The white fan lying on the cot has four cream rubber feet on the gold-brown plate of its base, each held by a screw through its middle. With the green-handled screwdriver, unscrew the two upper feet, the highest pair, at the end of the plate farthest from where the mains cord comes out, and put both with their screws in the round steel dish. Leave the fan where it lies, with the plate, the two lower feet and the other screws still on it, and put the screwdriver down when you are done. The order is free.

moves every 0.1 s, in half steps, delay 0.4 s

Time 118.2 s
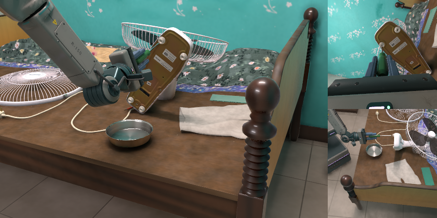C522 R484556499541487590520598505023e415496415

R497500500550484613500
R497500500551482611500
R497500500553482613500
R499498502552482614500
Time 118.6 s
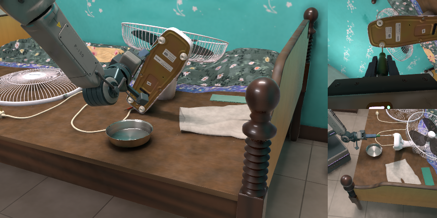C522 R484556499541487590444574537023e420497409

R497496500552482614500
R497498500552482614500
R498498499553484613500
R500496500551484611500
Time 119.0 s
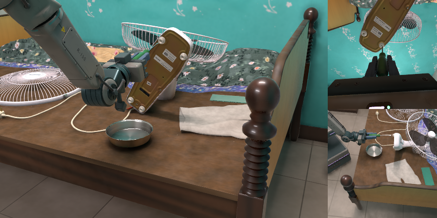C522 R483556499542486590409497542023e425498402

R500498500551482611500
R500496500553482613500
R501498498553482613500
R501498498553482613500
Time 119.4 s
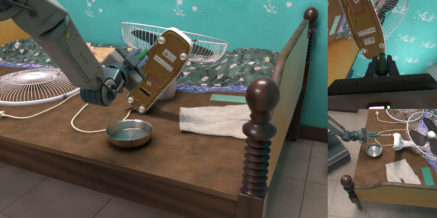C522 R483556500542487590440421516023e431501394

R501498498553482613500
R501498498553482613500
R501498498553482613500e548576441
R501500498551482611500
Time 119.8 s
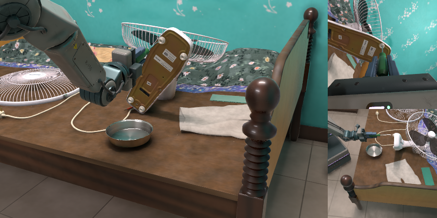C522 R483556500542487590514403479023e439507384

R500500500551482611500
R501502498553484613500
R501502498553484613500
R500502500551484606500
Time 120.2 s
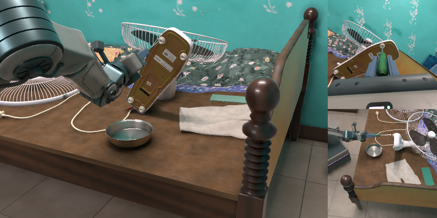C522 R483556500542487590579455457023e448520372

R502502501540488581500e522614482
R502502504526492554500e514592496
R503500503513496526500
hold
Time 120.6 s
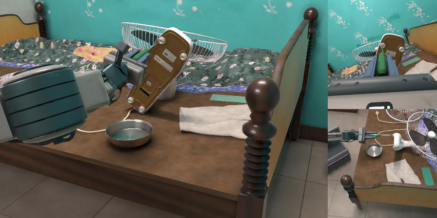C522 R482556500542488590585540466023e457542362

hold
R500500500500500500500
hold
R500500503e502510501
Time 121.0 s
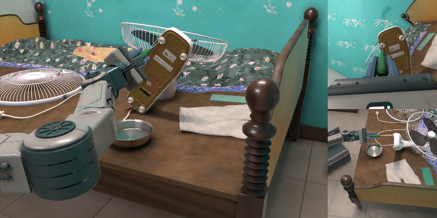C522 R483556501541487590561578483023e460560360

R502502510e503514513
R504502514e504522514
R504500514e503518515
R504498511500502497500e503514513
R502500510496502492500e502510507
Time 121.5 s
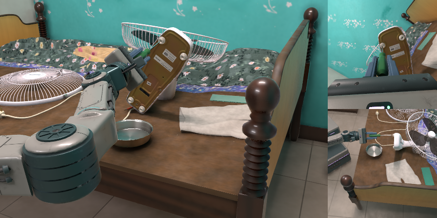C522 R483556501541487590561578484023e460561360

R502498507490504481500e501500511
R501498506481506464500
R498498506471508438500
R495496506457512411500
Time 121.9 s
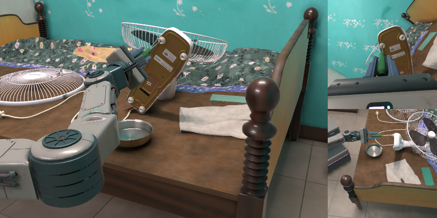C522 R484556503542486590561577483023e461565363

R495496506449514394500
R495496506446514389500e474372525
R496496505446514386500e466374532
R493496505446516386500
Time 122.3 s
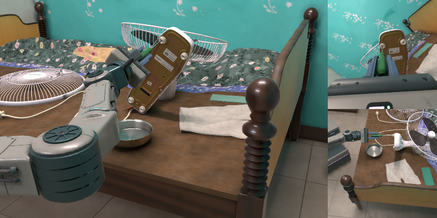C522 R484555504542486589577558472023e461561364

R495498506447516387500
R496498505447514387500
R496500505446514386500e441402563
R496500505444514388500
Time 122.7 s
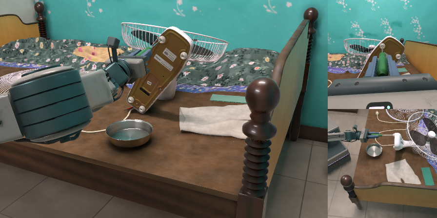C522 R484555504543487589587480455023e456537368

R497498507444514388500
R499500504444514388500
R499502504446516386500
R499502504444516388500
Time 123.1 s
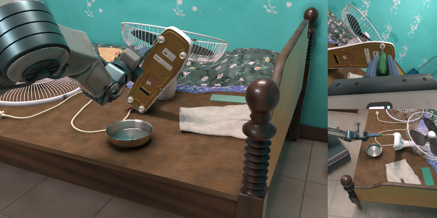C522 R484556504543486589538413468023e447517379

R501500506444514388500
R501502506444514388500
R501502506444516388500
R501502506446516389500
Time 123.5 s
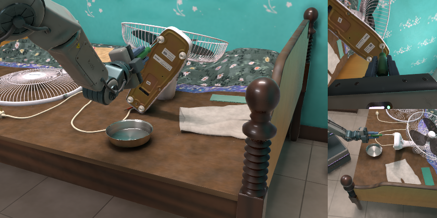C522 R484556503543486589462408503023e436506390

R501500506447516387500
R502500504446516386500
R502500504446516386500
R500500503444516388500
